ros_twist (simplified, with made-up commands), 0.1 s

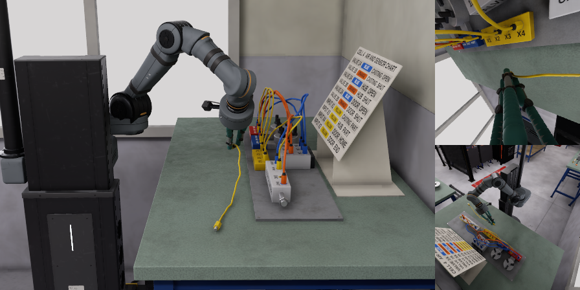R 55 -476 951, 65 3 -76, -67 -45 -59, 18. Base. Camera -1587 -400 1444, 96 -2 -29, -2 -100 -1

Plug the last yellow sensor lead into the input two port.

twist: {linear: {x: 0.031, y: -0.027, z: 0.032}, angular: {x: -0.40, y: 0.45, z: 0.44}}
gripper: {position: 0.000}
cmd_vel: {linear: {x: 0.000, y: 0.000}, angular: {z: 0.00}}
